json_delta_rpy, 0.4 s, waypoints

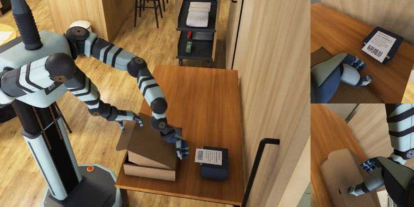R 401 105 964, 15 14 -98, 71 67 21, 66, tips 12 -1 105, 18 78 106, 3 78 105, -10 79 102. L 653 126 873, 52 -44 -73, -12 -88 45, 27, tips 13 -19 104, 18 -59 106, 3 -59 105, -10 -60 102. Base. Camera 977 -616 1869, -40 65 -65, 87 50 -4

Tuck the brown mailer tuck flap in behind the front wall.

{"right": {"position": {"x": 4.0, "y": 0.4, "z": -9.4}, "rotation": {"roll": 3.4, "pitch": -3.4, "yaw": -0.6}, "grip": 0.83, "thumb": {"thumb_x": 0.2, "thumb_y": 0.1, "thumb_z": -0.1}, "index": {"index_x": 0.0, "index_y": 0.2, "index_z": 0.0}, "middle": {"middle_x": 0.0, "middle_y": 0.2, "middle_z": 0.0}, "ring": {"ring_x": 0.0, "ring_y": -0.1, "ring_z": 0.3}}, "left": {"position": {"x": 0.1, "y": 0.2, "z": -0.5}, "rotation": {"roll": -0.1, "pitch": -0.1, "yaw": 0.1}, "grip": 0.34, "thumb": {"thumb_x": 0.1, "thumb_y": -0.1, "thumb_z": 0.0}, "index": {"index_x": 0.0, "index_y": -0.1, "index_z": 0.0}, "middle": {"middle_x": 0.0, "middle_y": -0.1, "middle_z": 0.0}, "ring": {"ring_x": 0.0, "ring_y": 1.0, "ring_z": 0.0}}, "base": {"forward": 0.1, "left": 0.2, "turn_left": 0.0}}
